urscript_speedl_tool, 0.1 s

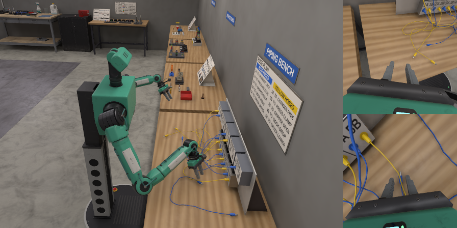R 219 1112 1177, 34 91 -26, -61 0 -80, 33. L 20 967 1956, 55 79 -28, -45 0 -89, 33. Base. Camera 1184, 2 50 87, 100 -3 0

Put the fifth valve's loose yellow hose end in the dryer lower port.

speedl(in_tool([-0.035, -0.008, 0.061, -0.04, 0.00, 0.08]), a=5) # right
rq_move(179) # right
speedl(in_tool([0.000, 0.000, 0.000, 0.00, 0.00, 0.00]), a=5) # left
rq_move(179) # left
set_base([0.000, 0.000, 0.00])
